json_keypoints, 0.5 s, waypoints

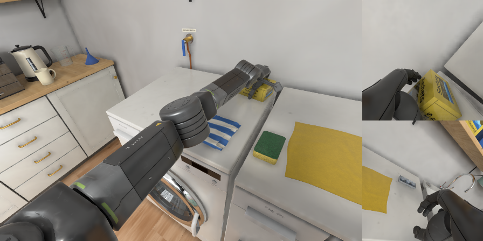R 400 -263 185, 27 -9 -96, 90 -33 29, 28, tips 15 25 124, 24 68 125, 6 68 125, -10 40 66, -21 39 59. L 866 205 41, 45 14 -88, -89 17 -43, 96, tips 15 17 120, 21 -111 121, 4 -112 123, -12 -112 119, -28 -109 99. Head 36 32. Camera 149 52 426, 59 50 -63, 58 -81 -10
{"right": {"points": [367.2, -251.9, 299.5, 378.3, -255.5, 177.7, 421.2, -271.1, 191.4], "thumb": [15.3, 25.5, 124.0], "index": [23.5, 67.8, 125.0], "middle": [6.3, 68.4, 125.2], "ring": [-10.1, 40.1, 65.8], "little": [-21.2, 38.9, 59.3]}, "left": {"points": [811.7, 188.9, 146.4, 814.4, 214.9, 15.7, 917.3, 195.3, 65.3], "thumb": [15.1, 17.4, 120.2], "index": [20.8, -110.6, 121.3], "middle": [4.1, -111.8, 122.6], "ring": [-12.4, -111.8, 118.7], "little": [-27.8, -109.2, 98.9]}, "head": [0.634, 0.552]}

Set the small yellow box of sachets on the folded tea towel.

{"right": {"points": [366.9, -251.4, 299.7, 378.0, -255.1, 177.9, 421.0, -270.7, 191.6], "thumb": [15.2, 25.6, 124.0], "middle": [6.3, 68.3, 125.2], "ring": [-10.1, 39.9, 65.1], "little": [-20.9, 38.9, 59.3]}, "left": {"points": [811.2, 190.1, 147.3, 814.0, 216.2, 16.6, 916.9, 196.6, 66.4], "thumb": [15.0, 11.2, 123.6], "index": [20.8, -104.8, 124.7], "middle": [4.1, -105.8, 125.6], "ring": [-12.4, -107.8, 121.7], "little": [-27.8, -101.2, 103.9]}, "head": [0.632, 0.552]}
